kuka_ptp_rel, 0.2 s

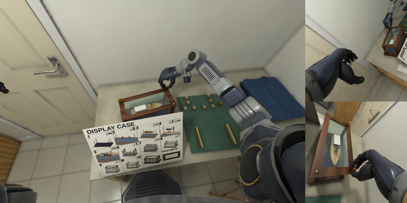R joints 36 56 -65 59 80 -70 -61, 582 -160 983, 1 0 -100, 33 94 1, 12, tips 15 32 125, 24 60 125, 6 59 124, -10 40 66, -21 40 59. L joints 95 67 -45 102 99 -94 -28, 378 413 1259, 18 -11 -98, -85 49 -21, 66, tips 15 -6 125, 21 -87 125, 4 -87 125, -12 -88 122, -27 -89 109. Torso joints 728. Base. Head -9 56. Camera 104 -9 1577, 54 -8 -84, -15 -99 0

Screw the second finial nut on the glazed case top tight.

R: PTP_REL {A1 4.22, A2 -3.88, A3 -2.51, A4 9.50, A5 -11.77, A6 6.99, A7 22.23}
R: GRIP(0.0)
R: SET_thumb({thumb_x 0.9, thumb_y 12.9, thumb_z -3.9})
R: SET_index({index_x -1.0, index_y -6.3, index_z -1.3})
R: SET_middle({middle_x -0.1, middle_y -5.9, middle_z -1.3})
R: SET_ring({ring_x 0.0, ring_y 0.0, ring_z -2.7})
R: SET_little({little_x -0.3, little_y 0.0, little_z -2.0})
L: PTP_REL {A1 -0.19, A2 0.06, A3 -0.10, A4 -0.22, A5 -0.12, A6 0.09, A7 -0.04}
